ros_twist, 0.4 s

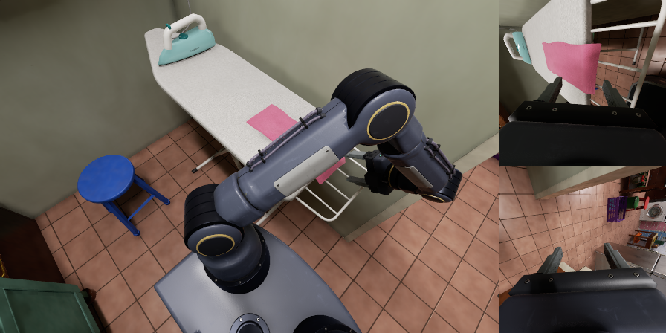R 443 -319 1009, 68 0 -73, 73 0 68, 80. L 478 97 935, 0 77 -64, -12 -63 -76, 78. Camera 19 47 1536, 35 37 -86, 73 -69 0

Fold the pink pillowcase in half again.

right_twist: {linear: {x: 0.000, y: 0.000, z: 0.000}, angular: {x: 0.00, y: 0.00, z: 0.00}}
right_gripper: {position: 0.080}
left_twist: {linear: {x: -0.011, y: -0.002, z: -0.064}, angular: {x: 0.16, y: -0.18, z: 0.15}}
left_gripper: {position: 0.078}
